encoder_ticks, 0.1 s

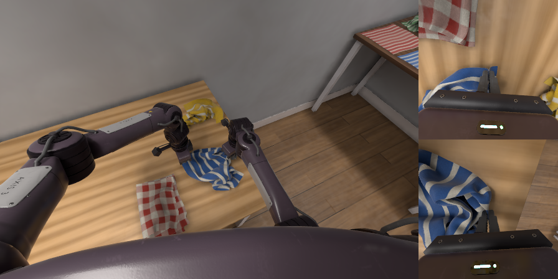R joints 10 -2 -11 75 4 -85 -23, 504 -150 848, 1 0 -100, 50 -86 1, 4. L joints 60 11 -91 54 -66 -20 57, 509 65 848, 1 0 -100, 95 31 1, 3. Torso joints 895. Base. Head -6 57. Camera 128 -8 1592, 53 -5 -84, -10 -100 0
2167,2025,1928,2906,2091,1080,1783,4,2728,2178,1014,2668,1300,1819,2694,3,895,0,0,2048,1984,2699

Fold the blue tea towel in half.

2149,2034,1922,2982,2066,1039,1756,6,2748,2242,1030,2784,1272,1791,2724,6,895,0,0,2048,1984,2699
